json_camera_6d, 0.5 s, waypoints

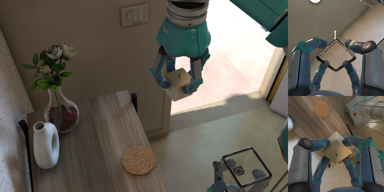R 62 -32 541, 0 68 73, 45 65 -61, 38, tips 0 -25 123, 26 0 122, 0 26 123, -25 0 123. L 144 129 455, 0 -69 -73, -32 -69 65, 47, tips 0 31 123, 31 0 123, 0 -30 123, -30 0 123. Camera 774, 0 -69 -73
{"right": {"position": [0.062, -0.032, 0.541], "rotation": [0.893, -0.329, 0.308, 0.451, 0.653, -0.609], "gripper": 0.038, "thumb": [0.000, -0.025, 0.123], "index": [0.026, 0.000, 0.122], "middle": [0.000, 0.026, 0.123], "ring": [-0.025, 0.000, 0.123]}, "left": {"position": [0.144, 0.129, 0.455], "rotation": [0.948, -0.232, 0.219, -0.319, -0.689, 0.651], "gripper": 0.047, "thumb": [0.000, 0.031, 0.123], "index": [0.031, 0.000, 0.123], "middle": [0.000, -0.030, 0.123], "ring": [-0.030, 0.000, 0.123]}}

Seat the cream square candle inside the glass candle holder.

{"right": {"position": [0.124, 0.019, 0.403], "rotation": [0.937, -0.256, 0.236, 0.348, 0.679, -0.647], "gripper": 0.023, "thumb": [0.000, -0.018, 0.120], "index": [0.017, -0.001, 0.119], "middle": [0.001, 0.015, 0.119], "ring": [-0.016, -0.001, 0.120]}, "left": {"position": [0.144, 0.129, 0.455], "rotation": [0.948, -0.232, 0.218, -0.319, -0.688, 0.652], "gripper": 0.033, "thumb": [0.000, 0.015, 0.118], "index": [0.010, 0.003, 0.115], "middle": [0.000, -0.009, 0.114], "ring": [-0.009, 0.003, 0.115]}}
